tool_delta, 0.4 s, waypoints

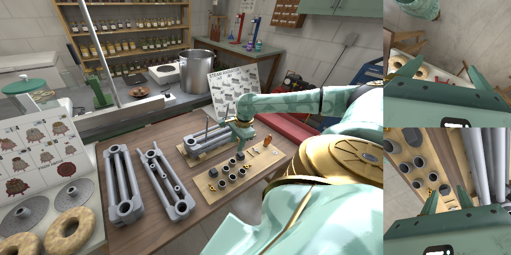R 200 487 456, 0 100 1, -33 -1 94, 46. L -434 288 -220, 1 100 0, -69 1 -73, 110. Base. Head -46 40. Camera 577, 0 65 76, 100 0 0

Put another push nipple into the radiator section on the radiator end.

R525464535501500486500 L500500500 B500500500
